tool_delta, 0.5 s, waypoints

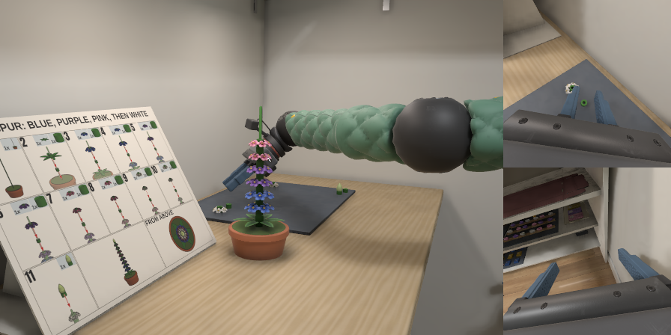R 702 517 1229, -74 54 40, 47 0 88, 110. L -50 253 1151, -74 64 -18, -23 1 97, 29. Base. Camera 1082, 0 18 98, 100 -1 0

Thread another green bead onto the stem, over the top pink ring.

R500500499500500500500 L467502529500500500500 B500500500
